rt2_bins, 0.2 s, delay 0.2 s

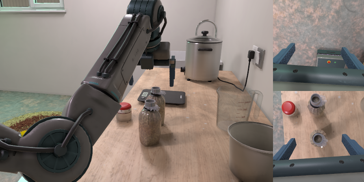R 637 -662 207, 41 -2 -91, 2 -100 3, 110. L 725 239 22, 0 0 -100, 0 -100 0, 110. Camera 8 -756 396, 92 20 -33, 21 -98 0

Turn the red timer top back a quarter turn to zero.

0 136 135 129 131 130 132 0 128 128 128 128 128 128 0
